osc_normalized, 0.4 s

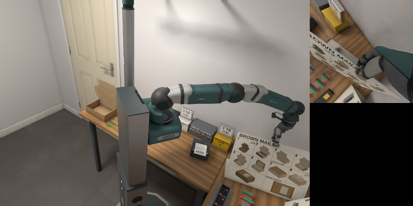R 680 -232 267, -42 -42 -81, 60 54 -59, 0, tips 15 38 124, 24 52 124, 4 54 124. Base. Camera -279 -703 1005, 33 78 -54, 93 -35 6

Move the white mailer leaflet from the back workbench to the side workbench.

[0.000, 0.000, 0.000, 0.000, 0.000, 0.000, 0.76, 0.004, -0.048, 0.000, 0.006, 0.048, 0.001, 0.000, 0.038, 0.000, 0.000, 0.000, 0.000]
